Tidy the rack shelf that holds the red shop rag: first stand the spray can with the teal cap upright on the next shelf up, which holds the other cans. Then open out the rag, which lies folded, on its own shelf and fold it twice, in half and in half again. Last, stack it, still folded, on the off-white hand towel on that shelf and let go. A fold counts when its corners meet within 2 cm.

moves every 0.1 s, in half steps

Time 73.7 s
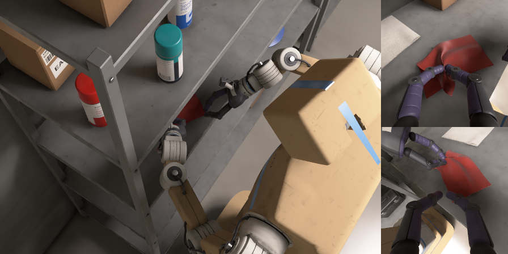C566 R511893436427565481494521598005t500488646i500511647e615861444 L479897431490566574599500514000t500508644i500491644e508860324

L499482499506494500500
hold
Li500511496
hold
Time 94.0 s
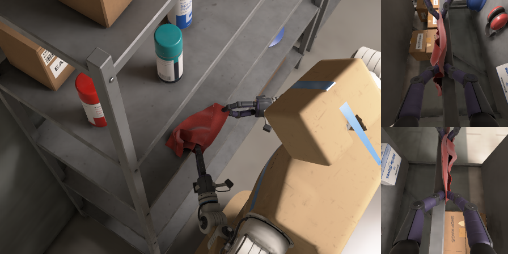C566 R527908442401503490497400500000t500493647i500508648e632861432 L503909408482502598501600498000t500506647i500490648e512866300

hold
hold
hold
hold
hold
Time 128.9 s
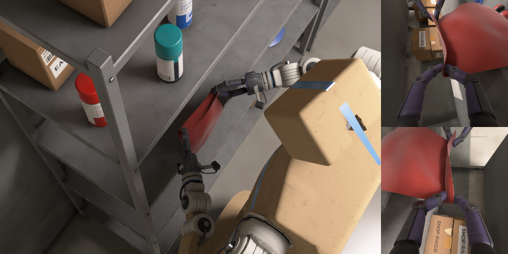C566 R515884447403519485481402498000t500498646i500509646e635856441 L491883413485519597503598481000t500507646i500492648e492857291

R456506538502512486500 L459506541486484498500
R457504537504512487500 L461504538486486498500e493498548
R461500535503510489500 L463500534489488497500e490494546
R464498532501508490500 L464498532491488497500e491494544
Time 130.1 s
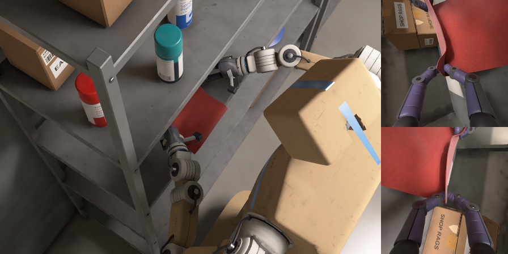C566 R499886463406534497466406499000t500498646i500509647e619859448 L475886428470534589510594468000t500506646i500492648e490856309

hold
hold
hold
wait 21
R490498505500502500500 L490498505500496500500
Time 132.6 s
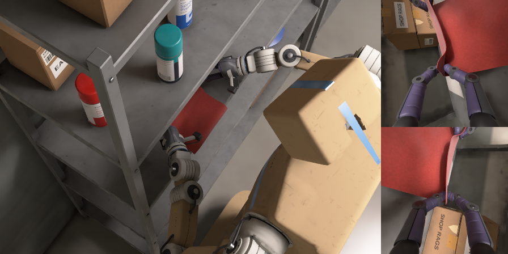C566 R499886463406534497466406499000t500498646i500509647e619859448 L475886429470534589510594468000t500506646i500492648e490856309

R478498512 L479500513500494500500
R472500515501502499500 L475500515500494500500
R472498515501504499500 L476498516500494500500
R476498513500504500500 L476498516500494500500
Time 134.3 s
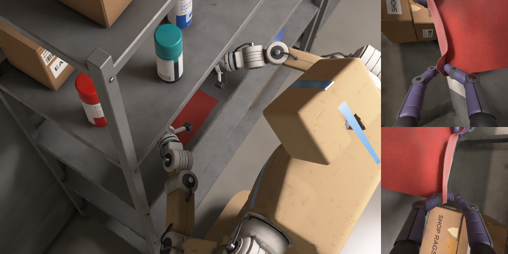C566 R491886468406535501465406500000t500498646i500509647e609859449 L467886434464534587513594468000t500506646i500492648e490855317

R532500475500494494500 L530500474497506497500
R539500471501494493500 L539502468494508497500
R539502471501494490500 L539504468490508496500
R536504471501496487500 L536504471487508496500
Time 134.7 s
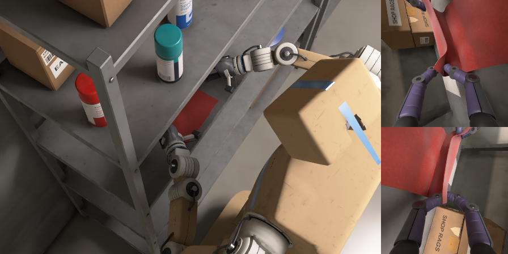C566 R499888463409541497459409498000t500498646i500509647e616858449 L475887428470540586513591462000t500507646i500492648e490856310

R535506472500496486500 L533506474487506496500e490496485
R533510474501496484500 L533510474486506495500
R532514475501496484500 L532514475486506495500
R530520474500496486500 L530520477486506495500
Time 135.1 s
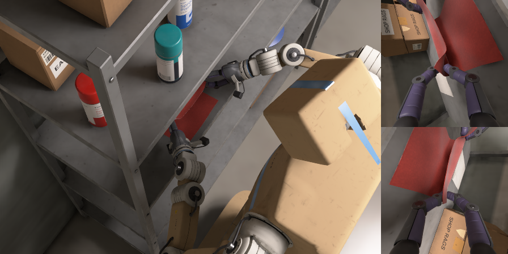C566 R506891457414551495449414497000t500498646i500509647e621857450 L482891423475550583514587452000t500506646i500492648e489856307

R529522475501498484500 L530524477486506495500
R528524477501496484500 L529524478484508496500t500474484
R525526480501496484500 L526526481484508496500
R521524484502498486500 L521524484487504496500
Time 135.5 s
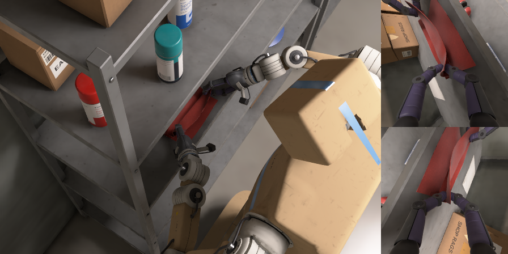C566 R512897453420560494440420495000t500498646i500509647e624856450 L488897419481560578514580442000t500506645i500492649e489856306

R517520485501500490500 L518522487490502496500
R510510490500500494500 L511512491494500497500
R504502496
hold
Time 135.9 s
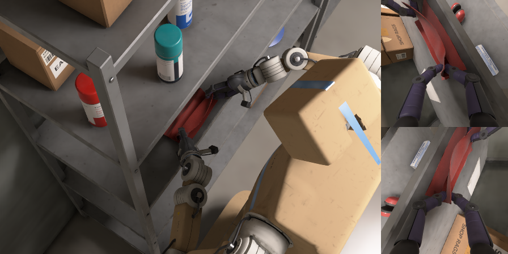C566 R514900452422563494437422495000t500498646i500509647e624856450 L490900418482563576515578439000t500506645i500492649e490857306

hold
hold
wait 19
R493462504493504513500 L494462503514496497500
R486428512484506526500 L486428509531492494500
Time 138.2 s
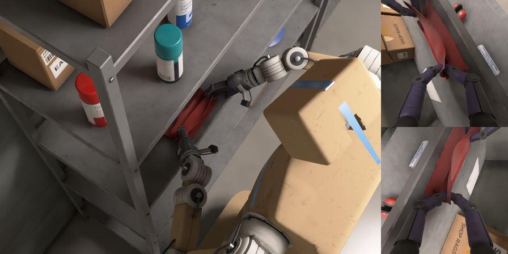C566 R513897452420560493440420498000t500498646i500509647e625856450 L490897418481560578517580443000t500506646i500492649e490857305

R483416515481506532500 L482416510538492492500e492496479
R481414515480506533500 L479416513538492492500
R478414518484506532500 L476418516537492493500
R475418520489508529500 L474420519532490498500
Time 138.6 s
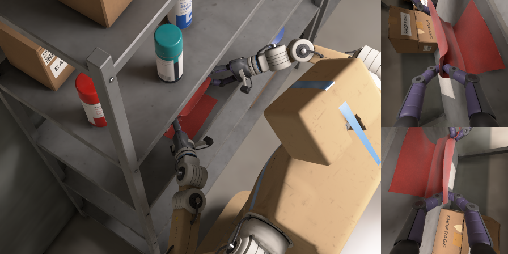C566 R508879456409539490460409512000t500498646i500509646e627855451 L485879422479538590525591467000t500506646i500492649e489856302

R470422526498508526500 L470422526523490508500
R464424529508508521500 L465424531516490515500
R460426534513508518500 L463426534513488518500
R458426532513508518500 L461426535512488519500e491488547
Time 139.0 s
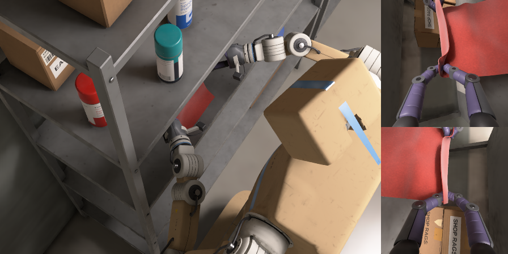C566 R501864462403526496474404512000t500498646i500509646e621856452 L478864428471525592520596480000t500506646i500492649e489856308

R460430531513508518500 L461428535510488521500
R464434529513508515500 L464432532510488518500
R478456518510506510500 L478456518506492511500
hold
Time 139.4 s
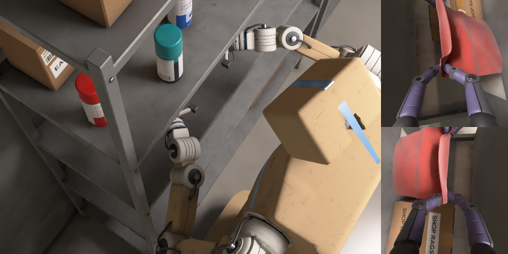C566 R493850470401514503486401503000t500498646i500509646e614856454 L470850436461514591508599488000t500506646i500492649e488853316

R501494496
hold
hold
hold
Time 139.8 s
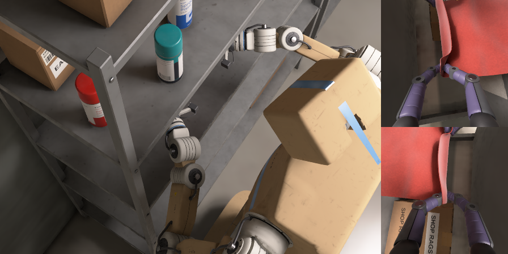C566 R493849470401514504486401503000t500498646i500509646e614856453 L470849436460514591507599488000t500506646i500492649e488853317

hold
hold
L501496496
hold
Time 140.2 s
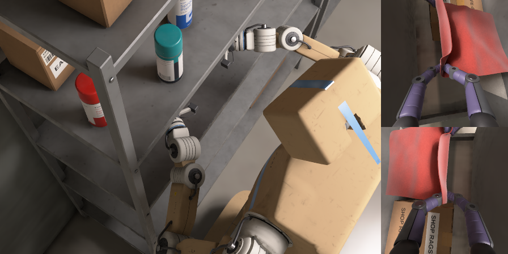C566 R493849470401514504486401503000t500498646i500509646e614856453 L470849436460514591507599488000t500506646i500492649e488853317

hold
hold
hold
hold
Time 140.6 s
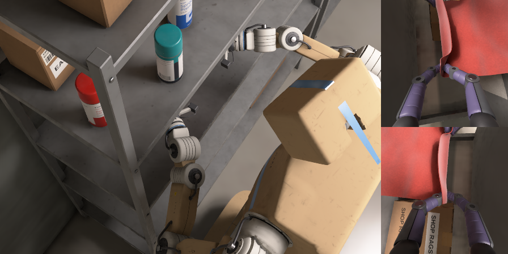C566 R493849470401514504486401503000t500498646i500509646e614856453 L470849436460514591507599488000t500506646i500492649e488853317

hold
hold
hold
hold
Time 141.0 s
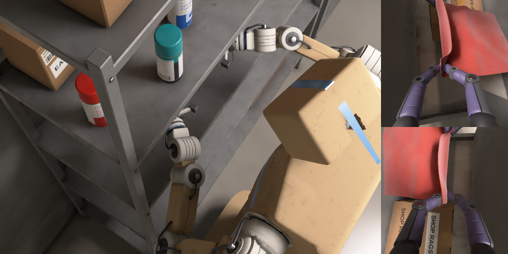C566 R493849470401514504486401503000t500498646i500509646e614856453 L470849436460514591507599488000t500506646i500492649e488853317

hold
hold
hold
hold
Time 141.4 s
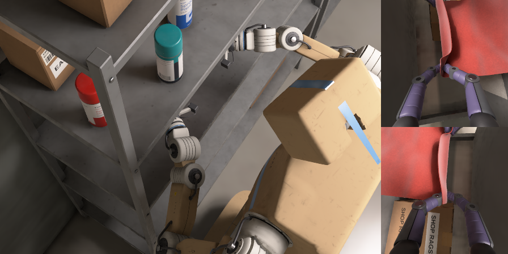C566 R493849470401514504486401503000t500498646i500509646e614856453 L470849436460514591507599488000t500506646i500492649e488853317

hold
hold
hold
hold
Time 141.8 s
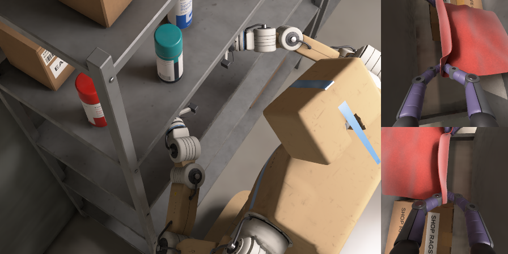C566 R493849470401514504486401503000t500498646i500509646e614856453 L470849436460514591507599488000t500506646i500492649e488853317

hold
hold
hold
hold
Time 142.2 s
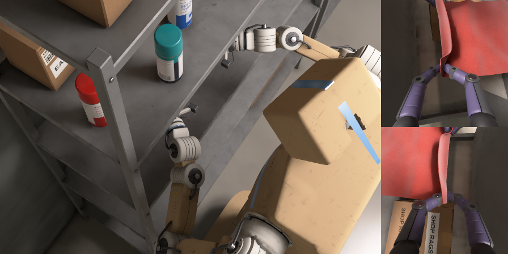C566 R493849470401514504486401503000t500498646i500509646e614856453 L470849436460514591507599488000t500506646i500492649e488853317

hold
hold
hold
hold
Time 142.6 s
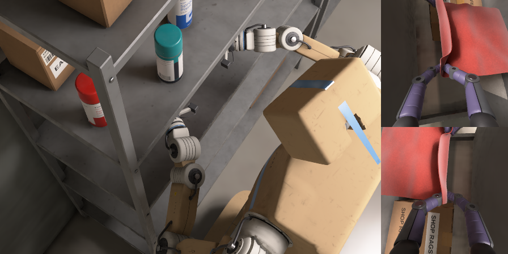C566 R493849470401514504486401503000t500498646i500509646e614856453 L470849436460514591507599488000t500506646i500492649e488853317

hold
hold
hold
hold
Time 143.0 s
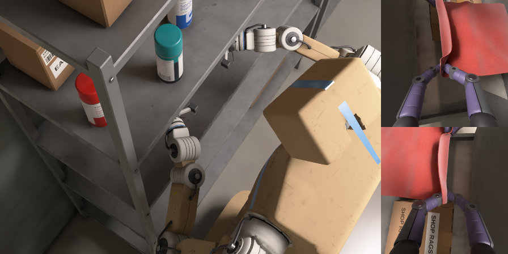C566 R493849470401514504486401503000t500498646i500509646e614856453 L470849436460514591507599488000t500506646i500492649e488853317

hold
hold
hold
R501526499499500501500 L501524499503500500500
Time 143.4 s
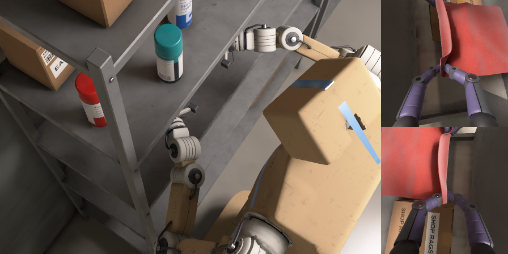C566 R493849470401514504486401503000t500498646i500509646e614856453 L470849436460514591507599488000t500506646i500492649e488853317

R504552501 L501552499501502499500
R514560494497500500500 L511560491498502496500
R524552484496498496500 L522554482498504493500
R533546474494496492500 L533548474495504490500
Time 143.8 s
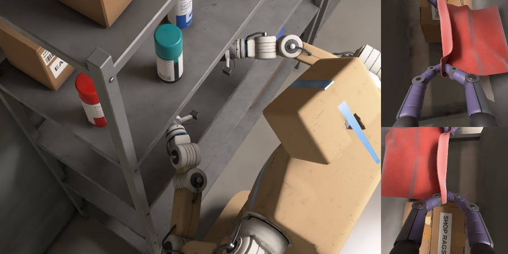C566 R495861469401515502486401505000t500498646i500509646e618858449 L472861435463515591510599488000t500506646i500492649e492856314

R539542471493496490500 L539540468493504490500e508510474
R543538469493498490500 L543538466493506490500e506508473
R544538468493498487500 L543538466494506489500e511510471
R544536468491498486500 L544536468494504486500e512510473
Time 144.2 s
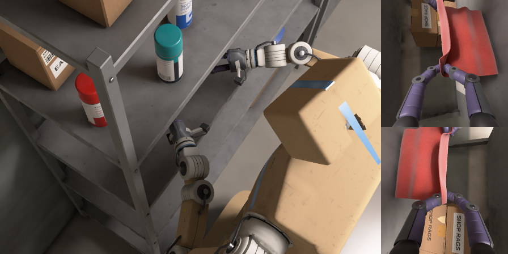C566 R504871463403523499478403510000t500498646i500509647e626858446 L481871428468522592517597482000t500506646i500492649e494859308

R546536466490498488500 L546536466493504485500
R544532465490498488500 L546534466491504486500
R546532466490498485500 L546534466491504486500
R546532466491498486500 L543532466491504486500
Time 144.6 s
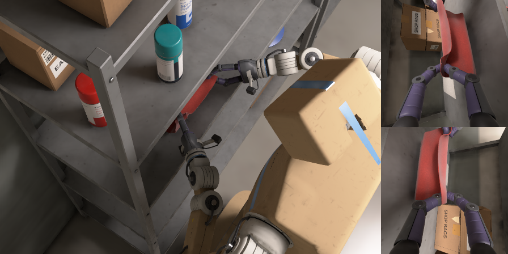C566 R514879456405532496467407518000t500498646i500509647e635856443 L491879422473532591527593476000t500506645i500492649e497861302

R542532468491498486500 L542530468491504486500
R526520478 L528518479495504490500
hold
hold
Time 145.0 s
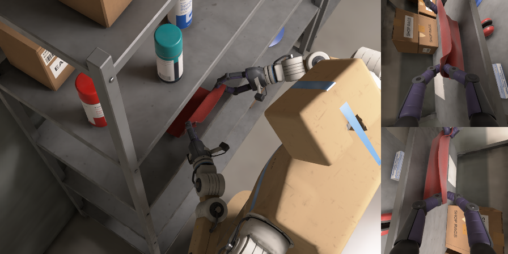C566 R520884452408538494462410521000t500498646i500509647e639854442 L497884417478537590533590471000t500506645i500492649e499862298

hold
L500498497
hold
R496498499498500496500 L496498499497498497500
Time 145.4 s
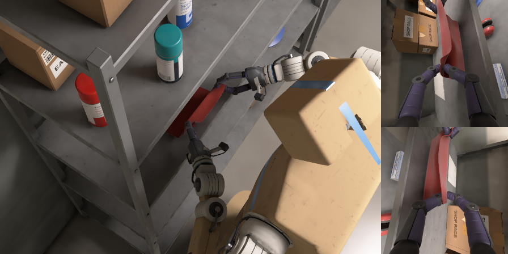C566 R520884452408538494462410521000t500498646i500509647e639854442 L497884418478537590533590471000t500506645i500492649e499861298

R480500506493504485500 L480500506487492488500
R465500514487508473500 L466502515478488479500
R459502517488510469500 L459504519475488477500
R461504518489510468500 L459504519474488478500
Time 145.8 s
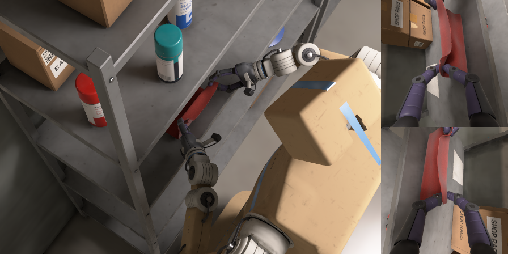C566 R514885454415552495449419529000t500498646i500509647e629855449 L491886421477551583546581463000t500506645i500492649e496860305

R465508517486508468500 L467506518473486480500
R468512516486508468500 L469510518471486481500
R469514518488506466500 L471514519471488481500e513488576
R468518519489506468500 L471518519471488481500e515482580
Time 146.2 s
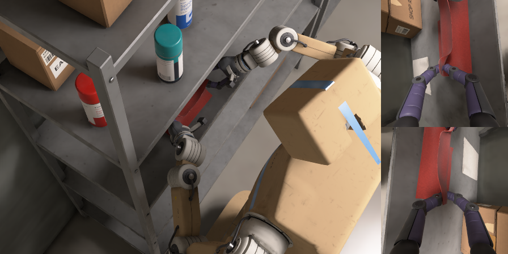C566 R507889458426567494436434539000t500498645i500509647e610853459 L484888425478567570559567455000t500506645i500492649e497858318

R468524522489506471500 L469524518474490481500
R468532519488504472500 L469532518475492482500
R471536516491504475500 L471538519478494482500
R474534516492504479500 L474536516481496485500
